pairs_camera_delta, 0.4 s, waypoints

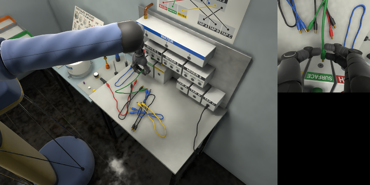R 17 -144 1431, 8 57 82, -79 -46 40, 7, tips 0 -17 159, 15 9 161, -15 15 161. Base. Camera 1961, -6 -60 -80

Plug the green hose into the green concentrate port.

position x=+9 y=-2 z=+21 rotation rx=-1.0 ry=+3.3 rz=+6.3 grip=-7 thumb thumb_x=+0 thumb_y=+7 thumb_z=-4 index index_x=+0 index_y=-6 index_z=-3 middle middle_x=+0 middle_y=-6 middle_z=-3 | base forward=+0 left=+0 turn_left=+0.0
